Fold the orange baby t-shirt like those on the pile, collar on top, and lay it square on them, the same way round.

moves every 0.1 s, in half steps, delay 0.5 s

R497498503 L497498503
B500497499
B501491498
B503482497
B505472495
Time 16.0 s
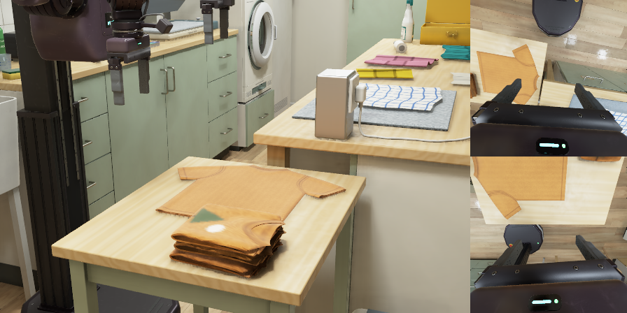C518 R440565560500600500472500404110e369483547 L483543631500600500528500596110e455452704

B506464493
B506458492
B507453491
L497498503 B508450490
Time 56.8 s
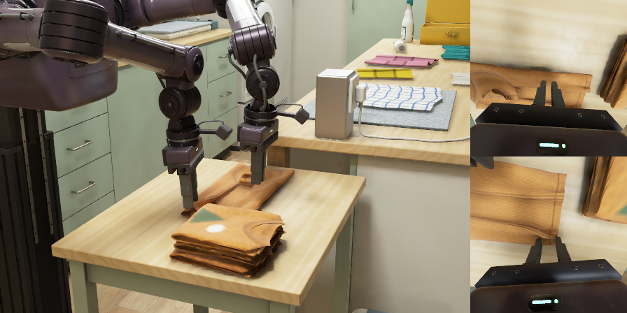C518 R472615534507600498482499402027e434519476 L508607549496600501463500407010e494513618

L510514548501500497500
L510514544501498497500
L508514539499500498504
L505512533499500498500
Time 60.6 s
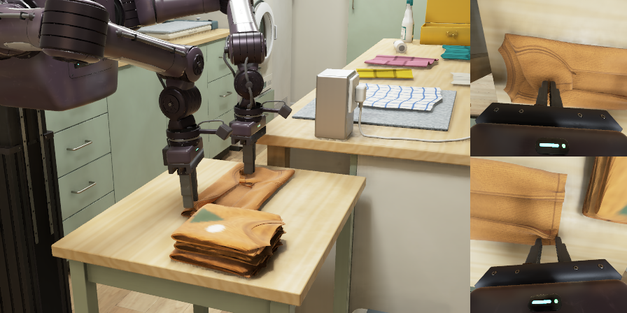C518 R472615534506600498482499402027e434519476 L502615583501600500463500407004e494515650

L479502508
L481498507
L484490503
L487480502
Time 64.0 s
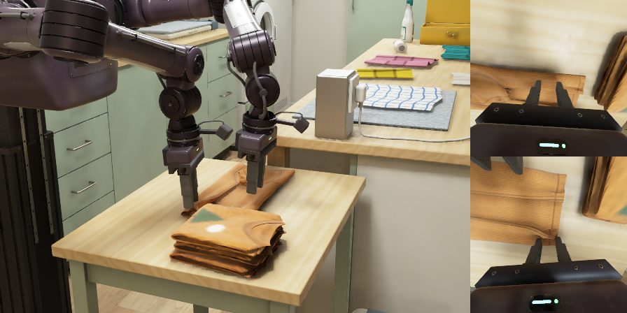C518 R472615534507600498482499402027e435519476 L504611537493600503464501407030e489517601

L484512481
R499498503 L488508488
hold
hold
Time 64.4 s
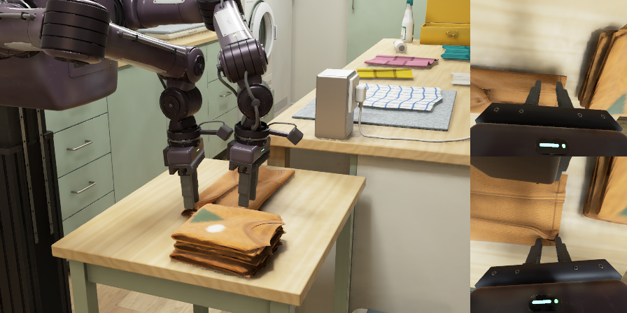C518 R472616534506600498482499402027e435519477 L500613527493600503464500407027e484520592

hold
R499500503
hold
hold
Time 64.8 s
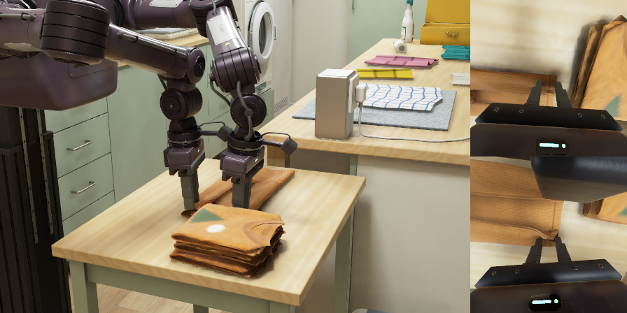C518 R472616534506600498481499402027e435519477 L497616523493600503464500407027e482522589

hold
hold
hold
R499496503 L498500505
hold
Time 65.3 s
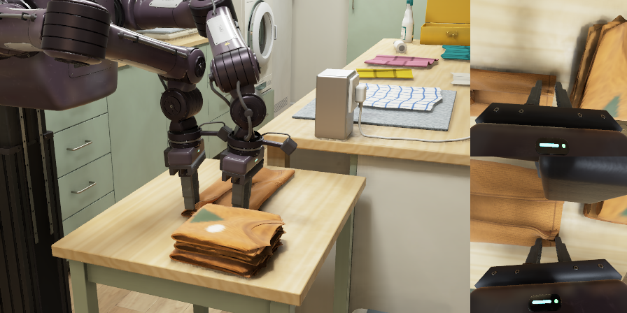C518 R472616534506600498481499402027e435520477 L497616523493600503464500407027e482522589

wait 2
R499500503 L500500504
R499504503 L500502504
R499506503 L497504504
R499504503 L496506502
R499504503 L497506504
R498504501 L497506504
R498504501498500501495 L497506504500500500495
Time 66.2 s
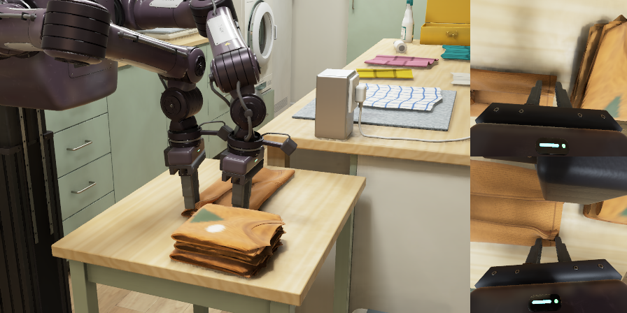C518 R472616534506600498481499402027e435520477 L497616523493600503464500407027e482522589

R498506501 L497506504
R499506503 L497504504
R499504503 L499504503
R499504503 L499506503
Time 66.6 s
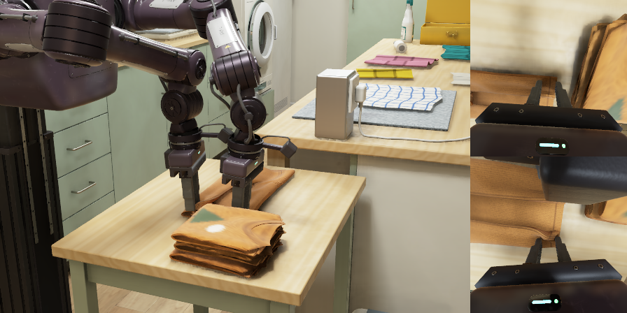C518 R473617535506600498481499402027e435520477 L497618523493600503464500407027e482523589

R498506501 L497506504
R498506501500500500496 L497506504499500498496
hold
R501504502
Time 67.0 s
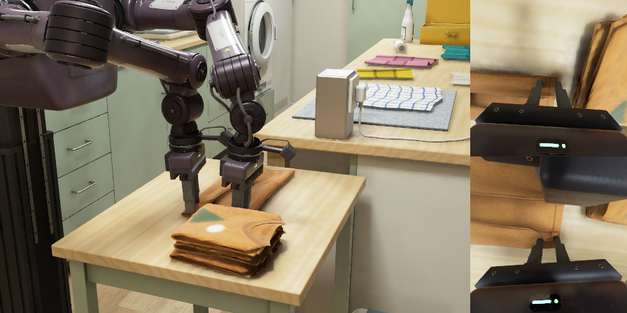C518 R473619535506600497481498402022e436521478 L497619523493600503464500407022e482524589

hold
R498504501500500500496 L497504504500500500496
hold
L499506503
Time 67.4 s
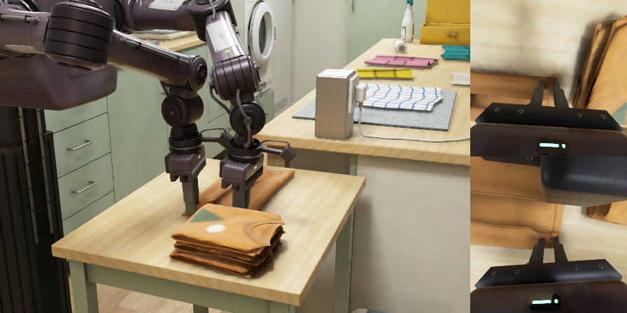C518 R473620535506600497481498402018e436522478 L497620523494600503464500407019e482524589

hold
R498504501500500500496 L497504504500500500495
hold
hold
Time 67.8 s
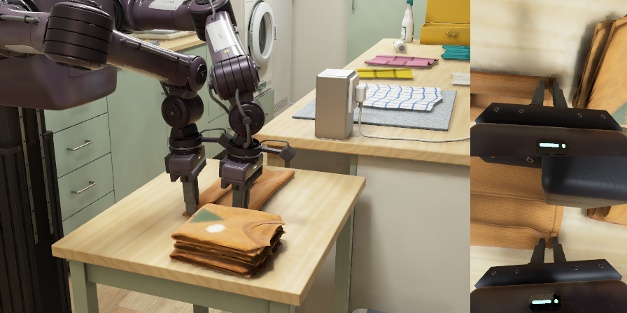C518 R473620535506600497481498402015e436522477 L497620523494600503464500407015e482524589

hold
R501504502500500500497 L499506503498502501497
R501504502500500500497
L497504504500500500500
hold
R499506503501500502497 L498506501500500500497
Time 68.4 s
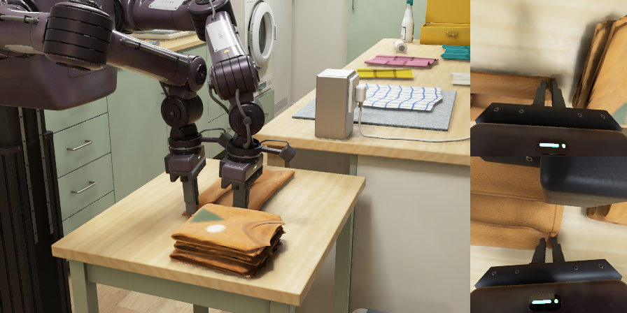C518 R473620534507600497481498402012e436522477 L497620524494600503464500407011e482524589

R499504503
R499504503500500500503 L496504502500500500504
hold
R499504503500500500495 L496506502498500501495
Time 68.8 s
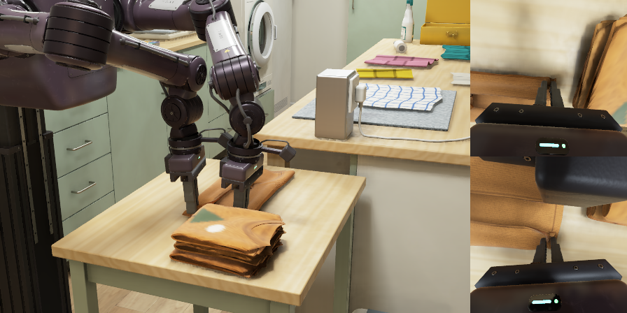C518 R473620534507600497481498402008e436522477 L497620524494600503463500407007e482524589

hold
hold
L497504504
hold
hold
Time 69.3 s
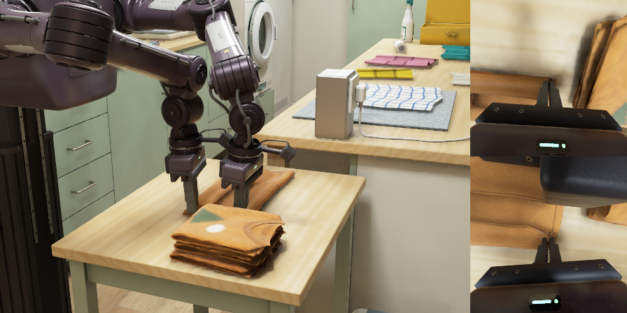C518 R473620534507600497481498402004e436522478 L497620524494600503464500407003e482524589

L496506502
hold
hold
hold
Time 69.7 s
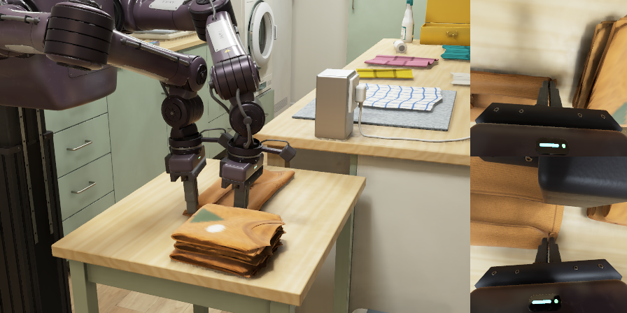C518 R473620534507600497481498402003e436522478 L497620524493600502464500407002e482524589

hold
L496504502
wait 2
R498498501 L496500502
R498494501498498501500 L498494501498500501500
R498488501496498502500 L498488501496500502500
R498484501496498502500 L496484502496502502500
R496482502496498502500 L496480502496500502500
R496480500496498502500 L496480502496500502500
R496480497495498503500 L497480499495500503500
R496480497495498503500e505472511 L498480496495500503500
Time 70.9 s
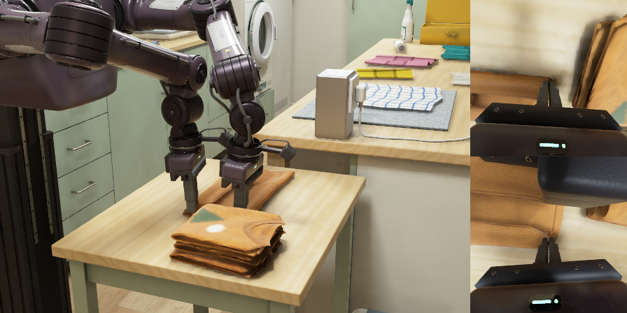C518 R473619534506600496482497402003e436521478 L497619523493600502464499407002e483523590

R496478497495498503500e505468511 L498478496496500500500
R496476495495498503500e503470510 L496476497496500500500
R494476492495496503500e503470510 L495474494495500503500
R492474488493496503500e500468509 L493476490493500503500
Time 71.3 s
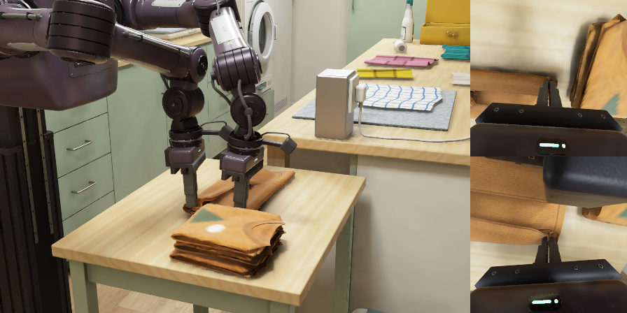C518 R472615534505600494484495401003e437519479 L497615523491600499463496407002e485521593

R491472482493498503500e498460510 L491472482491502504500
R489472477491498504500e494456510 L487472477491502504500
R488470470490498503500e489450510 L485470474492500502500
R485470469490498503500e486452509 L484472472492500502500
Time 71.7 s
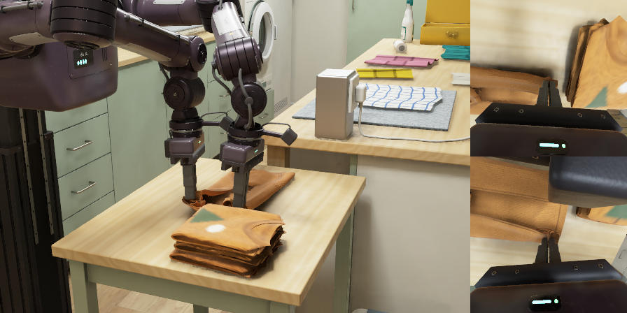C518 R472610532503599490486490401003e437511481 L497610521491599495464492407002e486519595

R487468473491496504500e487454511 L486470471491500504500
R489472477491496504500e489466510 L489472477491500504500
R492474484491498504500e495478509 L493472486492500502500
R495476494493498503500e500484509 L497476495494500501500
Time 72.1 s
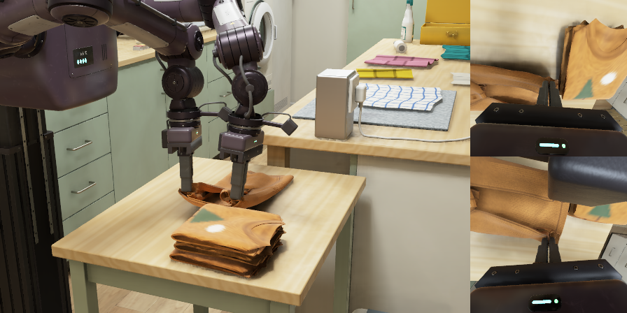C518 R470604528501599484488484402003e435501483 L495604517488599489463485408002e486517595

R500478504e498484510 L499478503496500502500
R503480510500498500500e496482511 L499478512
R503480514e497480512 L502480517502500499500
R505482520502500499500e501480515 L505482520
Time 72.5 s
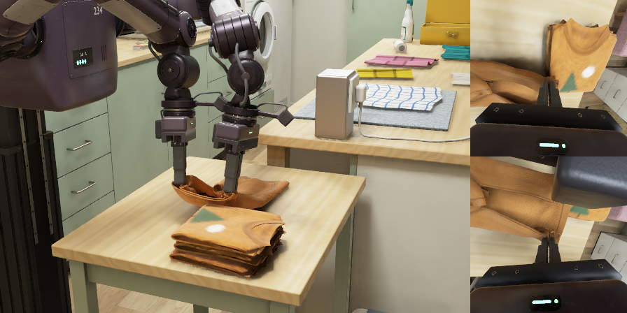C518 R467598521499597478491478403003e433493484 L492598511485597483464479409002e485516594

R507484523502500499500e503486514 L506484522502500499500
R507484523502498499500e506494513 L507484523502500499500e502482508
R507486523502498499500e507498510 L507486523502500499500e500478509
R507488523e508498512 L507488523502500499500e501482511
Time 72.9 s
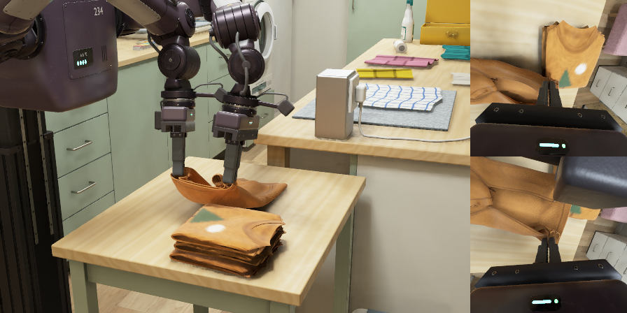C518 R468593522498597476492476403003e432489487 L492593511485597481464477410002e486513597

R508490525502500499500e509498514 L508490525502500499500
R510490526 L509490529502500499500
R510492526502500499500 L508490530502500499500
R509494529 L509492529504500498500e503486514
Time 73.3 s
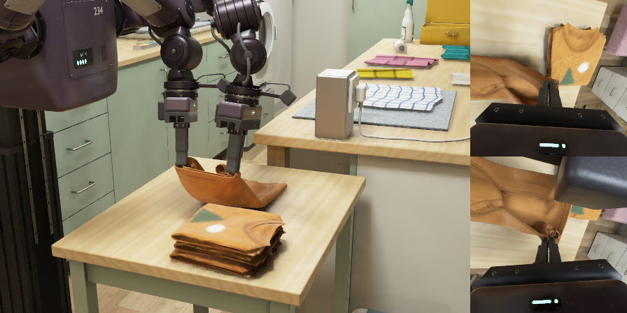C518 R469590526499598478493478403003e432486490 L494590515485597483464479409002e487509600

R508494530504500498500 L509494529e500480513
R508494530 L510494531e502484517
R507494528 L508494530503500501500
R506494526 L507494528
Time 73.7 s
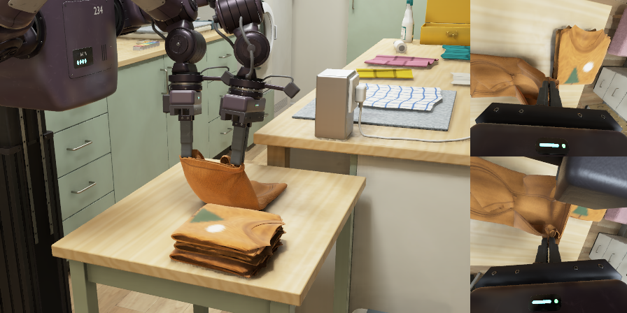C518 R472588532499598479493479402003e434486493 L496588521486598484464480409002e489507604

R503498516502500499500 L503496516
hold
hold
hold
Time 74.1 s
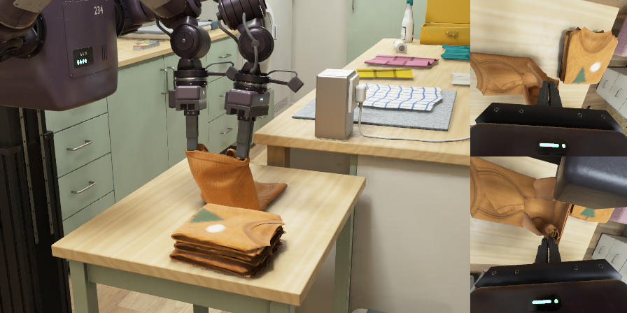C518 R474587538500598481493481402003e437486497 L499587527487598486464482409002e489503609

hold
hold
hold
R503498510 L501500511497500499500
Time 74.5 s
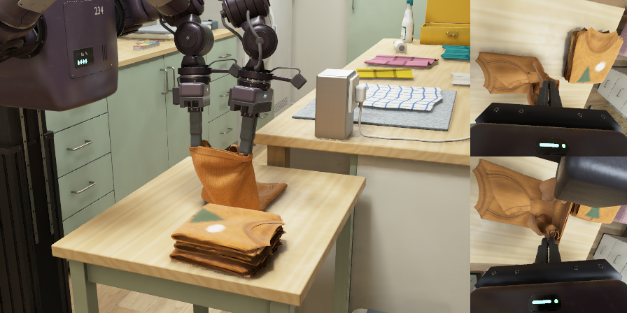C518 R475586541500598482493482402003e437486497 L500586530486598487464483408002e490503610

R507498519 L505500520
R508500525502498499500 L510498524496500502500
R509500527 L510498526
R510500526504500498500 L510500526496502500500
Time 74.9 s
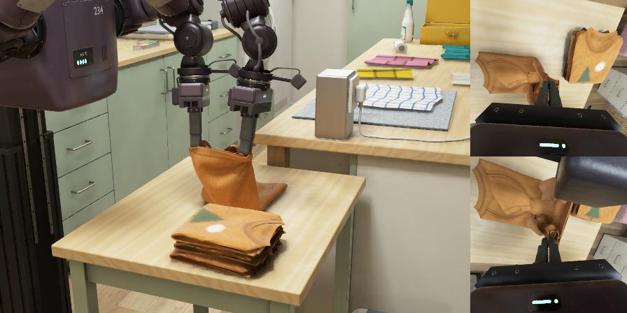C518 R475586540500598482493482402003e437486497 L500586530486598487464483408002e490503610

R510500526 L509500527
R510500526504500498500e510502522 L509502527496500500500
R511502528 L511502528496500502500
R512504530504500500500 L513502531496500502500
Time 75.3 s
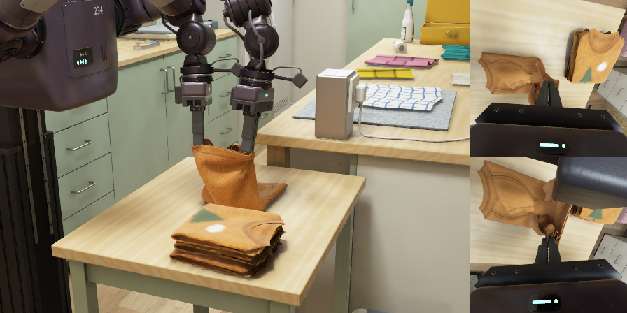C518 R477586544501599483493483402003e439487501 L502586534486598485464481409002e491503616

R513506531504500500500 L513502531496500500500
R513504531504500498500 L512504530494500501500
R512504530504500498500 L510504531495502503500
R510510531504500498500 L510508531496502502500
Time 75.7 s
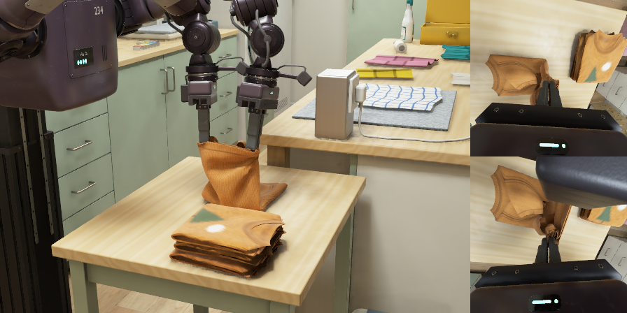C518 R480587550501599485493485401003e441487505 L504587539486597482463478410002e493504623

R510514531504500498500 L510512531496502500500
R513518531 L511518532496500500500
R513522531504500498500 L513522531495500503500
R510526531e513518527 L512526530495500503500
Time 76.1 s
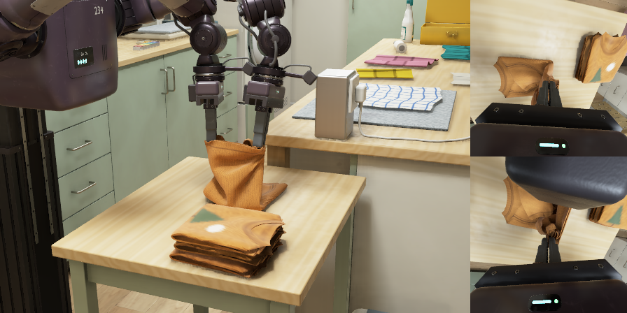C518 R483588557501599488493488401003e444490509 L508588546485596478463474411002e494505632

R511528528504500498500e511518528 L510528526496500502500
R510528524504500498500e512524521 L507528523496502500500
R507526523504498498500e516534515 L509526522496502500500
R506526522e517540512 L508526521
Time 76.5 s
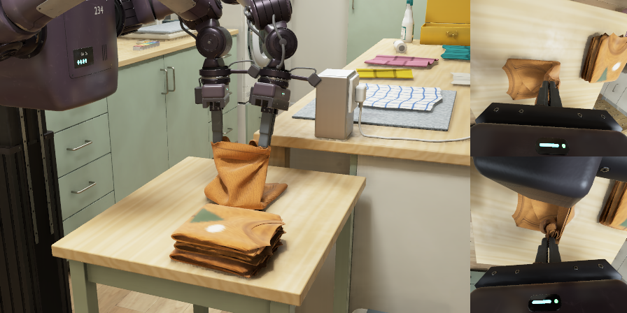C518 R486592564502599490493490401003e448494514 L511591553484595475463471412002e494508640

R506528517 L506528517498500501500
R505528515 L505528515
R503528514 L505528515497500499500
R504526513e510532515 L504528513
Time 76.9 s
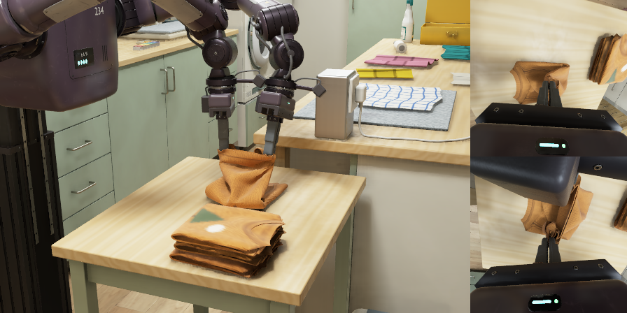C518 R489598571503600492492492401003e450499519 L514598559482594472462467413002e494512645

R505526511e510540511 L503528510498500501500
R502526508 L502526508
R499526507 L502524508
R499522507 L502520508
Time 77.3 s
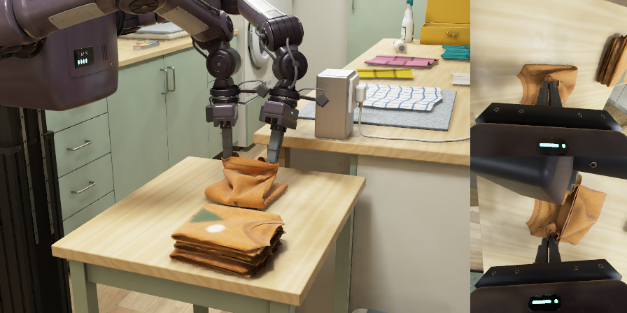C518 R491605575503600493493493400003e453505523 L516604563482594471462466414002e494515648

R501520506e504526509 L499520507
L497512504497500499500
R497502499
L497498499500500500500
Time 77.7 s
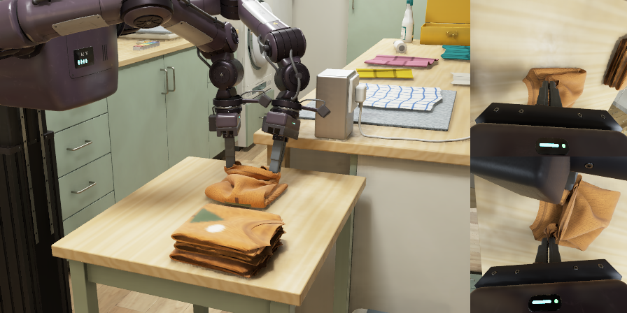C518 R492611577503600493493493400003e454511525 L517611566481593470462464414002e495518648

hold
hold
hold
R496500497 L496498497
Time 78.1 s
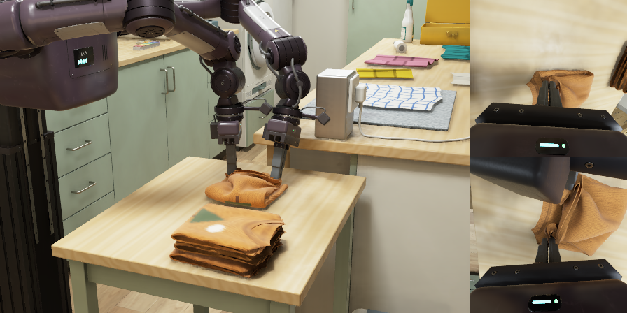C518 R493615579503600493493493400003e455515526 L518614567481593469462464415002e494520649

R496500495 L497498495
hold
hold
R497498499
hold
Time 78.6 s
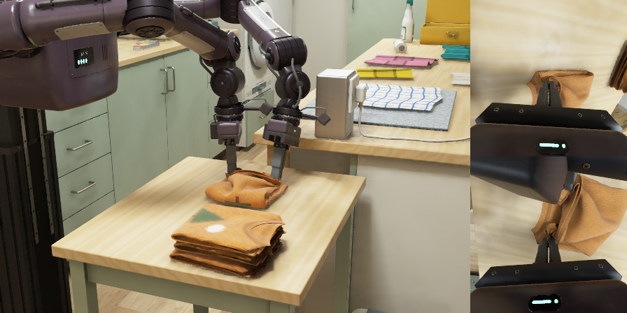C518 R493615578503600493493493400003e455515526 L518614567481593469462464415002e495520649

R497498499501502502514 L497498499500500500514
R497498499501502502509 L497498499500500500510
R497498499500500500500
hold
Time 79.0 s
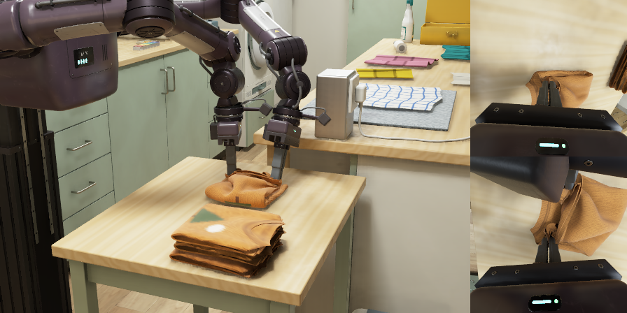C518 R493615578503600493493493400003e455515526 L518614567481593469462464415002e495520648

hold
hold
R497500499500500500508 L497498499500500500508
R497498499
R497496499 L497496499
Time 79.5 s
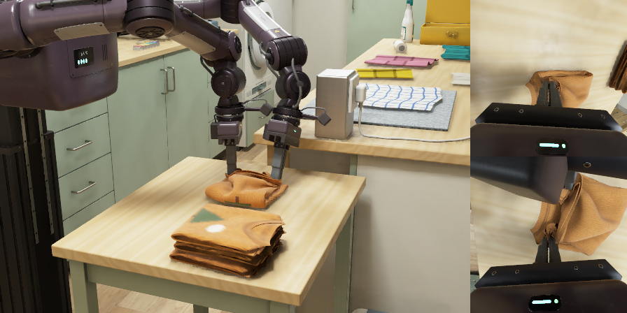C518 R493615578502600493492493401006e455515526 L518614567481593469463464415006e495520648

R497494499 L496494502
R498490501 L498488505
R498480501 L501480506
R498472501 L500472504
R497466499 L498466501
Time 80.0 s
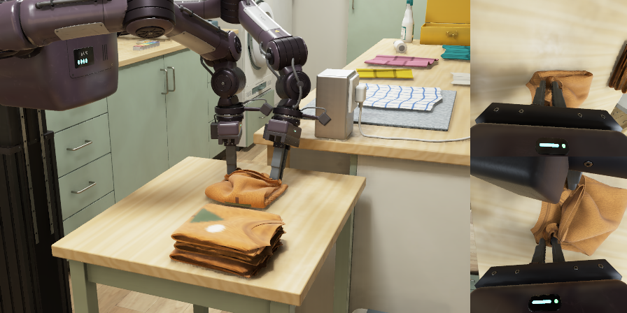C518 R493614578502600493492493401020e455515526 L518614567481593469463464415020e495519648

R496468495502500499505 L496468495502500499505
R494478492 L493478490505500497500
R491490486504502498500 L493490486510500497504e505484469
R490494485505502497500 L492494484512500497500
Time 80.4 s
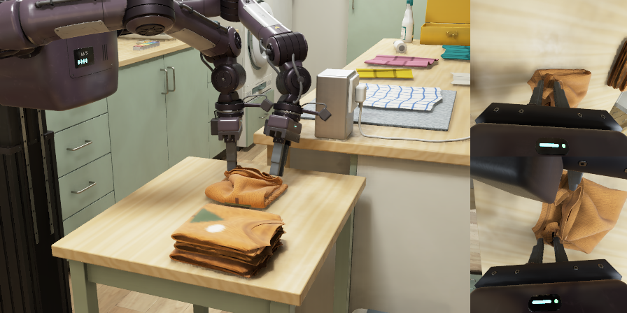C518 R493611579502600493492493401020e454513526 L518610568481593469463464415020e494518650

R491494482505502497500 L490494480512500497505
R490494480505504497500 L490494480511500495500
R490496480505504497506 L490494480513500494505
R488496479505502497500 L490496478515500495500
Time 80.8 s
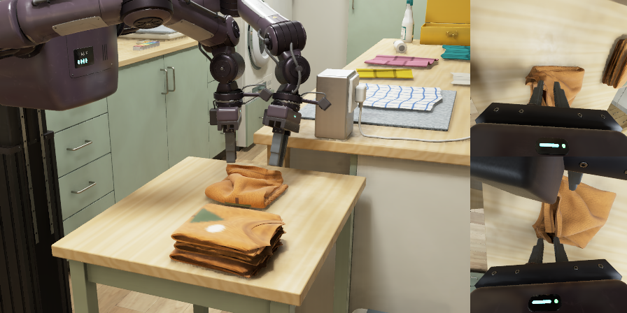C518 R492606577503600494492495400025e454510522 L517606566482594472462467413023e494514647

R487496477505502497503 L488498475515500495509
R488496475507504497500e489496463 L488498475515500495500
R490498480505504497500 L490498478513500496500
R493498490 L492498488507500497500e500510469
